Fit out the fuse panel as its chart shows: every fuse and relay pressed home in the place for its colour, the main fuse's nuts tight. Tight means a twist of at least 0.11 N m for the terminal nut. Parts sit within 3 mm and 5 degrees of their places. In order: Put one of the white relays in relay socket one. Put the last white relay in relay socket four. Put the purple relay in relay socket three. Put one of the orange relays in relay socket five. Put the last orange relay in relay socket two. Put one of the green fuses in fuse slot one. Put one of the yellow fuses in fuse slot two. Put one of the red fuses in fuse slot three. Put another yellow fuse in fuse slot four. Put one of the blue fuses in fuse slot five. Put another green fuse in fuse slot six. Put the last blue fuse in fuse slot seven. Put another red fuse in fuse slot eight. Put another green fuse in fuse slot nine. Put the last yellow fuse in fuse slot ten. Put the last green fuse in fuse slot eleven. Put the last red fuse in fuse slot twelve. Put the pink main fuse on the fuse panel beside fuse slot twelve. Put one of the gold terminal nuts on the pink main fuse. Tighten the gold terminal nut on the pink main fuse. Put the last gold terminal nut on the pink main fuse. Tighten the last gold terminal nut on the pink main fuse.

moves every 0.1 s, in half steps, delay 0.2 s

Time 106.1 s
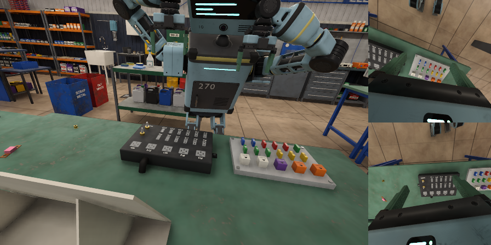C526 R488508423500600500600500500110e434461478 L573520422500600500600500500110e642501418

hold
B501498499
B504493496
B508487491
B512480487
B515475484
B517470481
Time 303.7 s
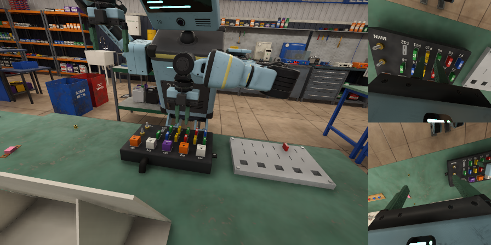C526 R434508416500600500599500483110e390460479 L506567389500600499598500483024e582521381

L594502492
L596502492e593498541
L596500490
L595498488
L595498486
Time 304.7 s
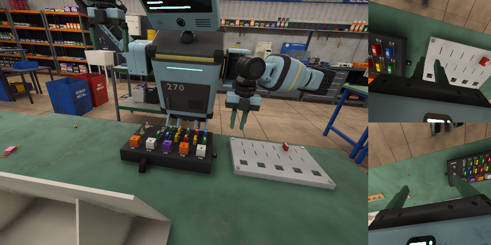C526 R434508416500600500599500483110e390460479 L557567383500600500598500482024e630523405

L598500491
L598502489
L593502488
L593502488
L590506489
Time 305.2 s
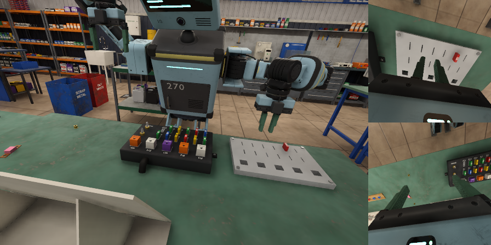C526 R434508416500600500599500483110e390460479 L584567380500600500598500482024e645522426

L569522491
L542536494
L518538497
L506530499
L502516500
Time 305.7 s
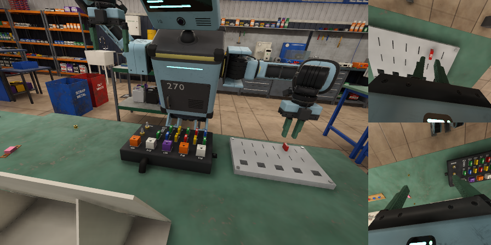C526 R434508416500600500599500483110e390460479 L603571377500600500598500482024e650522439

hold
hold
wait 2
L498506502500500500497
L497514505
L496524503
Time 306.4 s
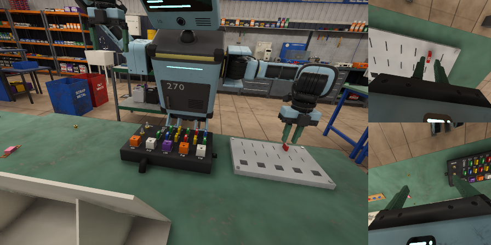C526 R434508416500600500599500483110e390460479 L604576377500600500598500483024e650522439

L498530500
L498528500
L498518500
hold
L500502500
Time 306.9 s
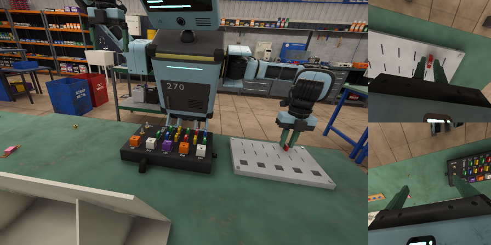C526 R434508416500600500599500483110e390460479 L604582378500600500598500483021e650523439

hold
hold
L500500500500500500479
hold
hold
hold
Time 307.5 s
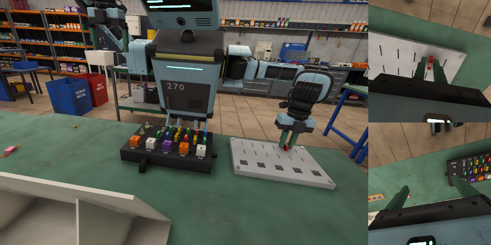C526 R434508416500600500599500483110e390460479 L604583378500600500598500482013e650523439

hold
hold
L498486500
L498472500
L498454500
L496440501
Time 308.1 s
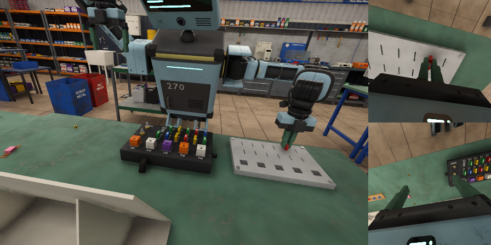C526 R434508416500600500599500483110e390460479 L604581378501600499598499483008e650523439

L484432503
L464438505
L438458506
L418480508e479498443
L408494510
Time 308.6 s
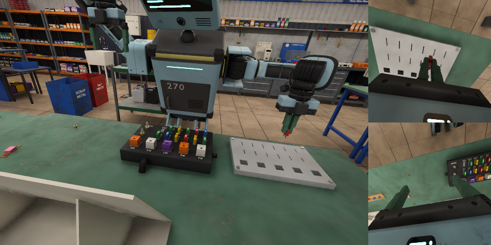C526 R434508416500600500599500483110e390460479 L598565379500600499598499483008e649522437

L406498510
L409502512e462498432
L409500512
L409498512
L408498510
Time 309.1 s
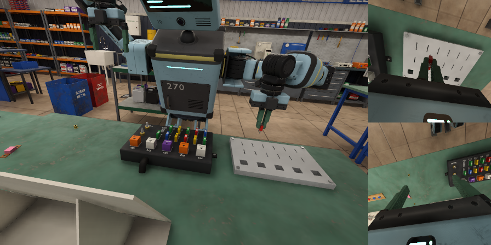C526 R434508416500600500599500483110e390460479 L574564381501600500598499483008e641522420

L408500510
L408498510e432492434
L408500510
L408500510
L408502510
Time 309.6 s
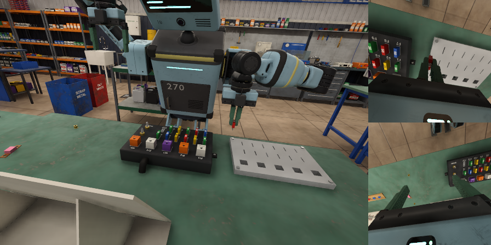C526 R434508416500600500599500483110e390460479 L549563384501600500598499483008e625521401

L408502510
L408500510e414492457
L410498509
L410500509
L408502510
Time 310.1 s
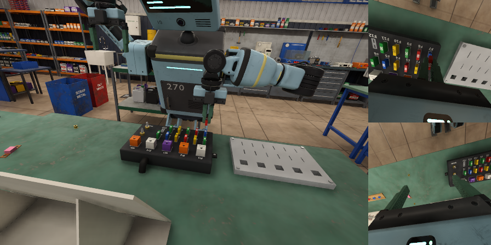C526 R434508416500600500599500483110e391460479 L524564387501600500598499483008e602520386

L408500510
L409498512
L410500511e413490494
L412502511
L425508511
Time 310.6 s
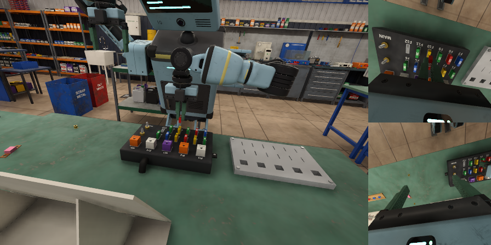C526 R434508416500600500599500483110e391460479 L499564390501600500598499483008e577519380

L443518509
L468522504
L490524502
L500516502
hold
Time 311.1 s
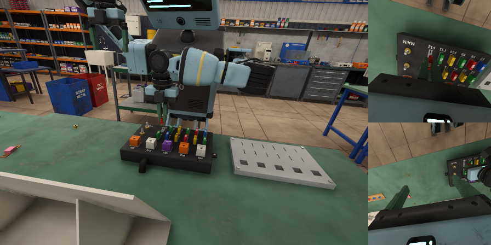C526 R434508416500600500599500483110e390460479 L484567392501600500598499483008e560519381

hold
hold
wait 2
L500506500
L500510498
L502512498
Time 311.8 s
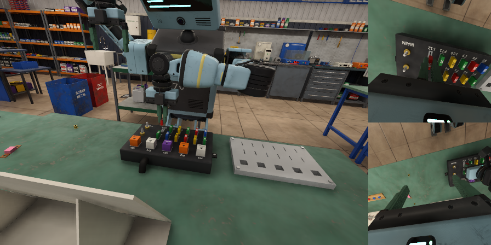C526 R434508416500600500599500483110e390460479 L484569392500600500598500482008e560520381

L502512498
L500512500
L500512502
L500512502
L500512500
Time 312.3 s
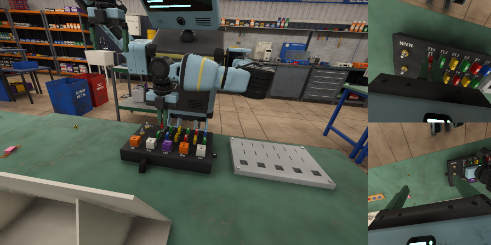C526 R434508416500600500599500483110e390460479 L485572392500600500598499483008e560522381

L500512498
L500514498
L502516498
L502516498
L502518498
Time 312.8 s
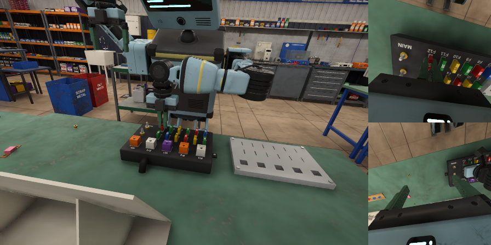C526 R434508416500600500599500483110e390460479 L485574392500600500598500482008e561524381

L502522498
L499522496
L499522496
L501528496
L499502496
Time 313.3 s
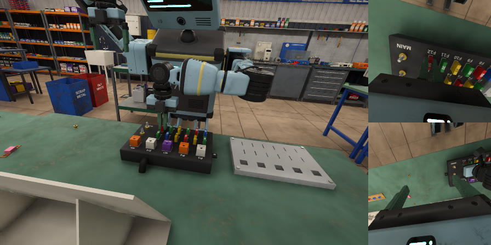C526 R434508416500600500599500483110e390460479 L485576392500600500598500482008e561525381

hold
hold
hold
hold
hold
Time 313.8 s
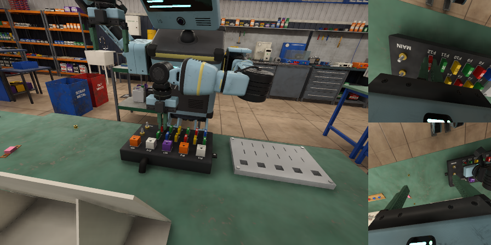C526 R434508416500600500599500483110e390460479 L485576392500600500598500482008e560525381

hold
L501498496
L501496496
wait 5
L500500500500500500500
hold
hold
hold
L500500500500500500515
L500500500500500500513
hold
hold
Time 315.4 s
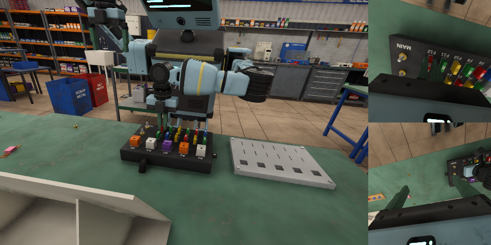C526 R434508416500600500599500483110e390460479 L485576392500600500598500482016e561525381

hold
hold
Re502512500 L500484498e497498496
L500466498
L502448500
L508434500
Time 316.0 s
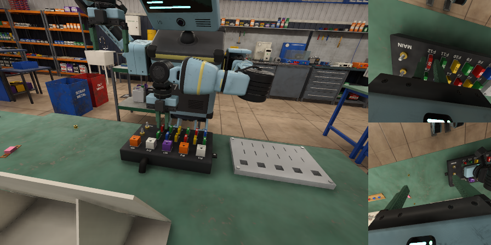C526 R434508416500600500599500483110e390460479 L485574392500600500598500482021e561524381

L536440497
L566446493
L587462495
L596478500e595476506
L600486501e605470514
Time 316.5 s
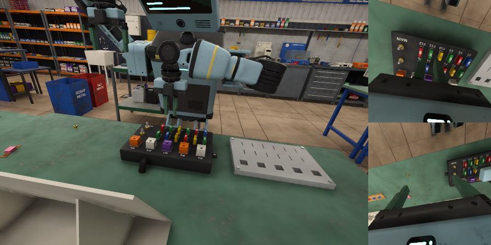C526 R434508416500600500599500483110e391461479 L494558391500600500598500482021e567517380

L598488499
L598490499
L600494499
L601488497e597498538
L601486497
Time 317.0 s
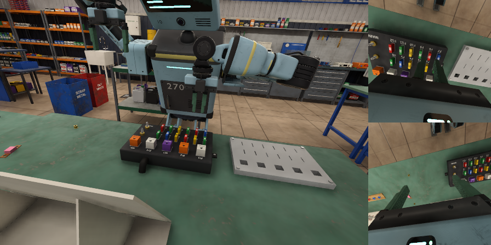C526 R434508416500600500599500483110e390460479 L521555391500600500598500482021e594513384

L599488497
L597488497
L595490498
L591488499e578502566
L581488499
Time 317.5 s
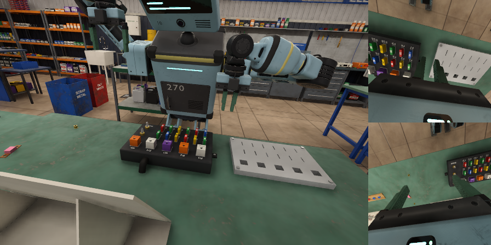C526 R434508416500600500599500483110e391461479 L548552390500600500598500482021e620515397

L567490499
L551494500
L535496501
L518498501
hold
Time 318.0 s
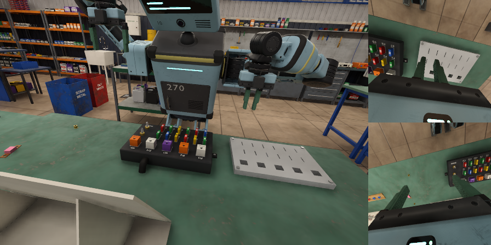C526 R434508416500600500599500483110e391461479 L566549390500600500598500482021e636516412

hold
hold
B501499500
B502494500
B504488500
B507482500
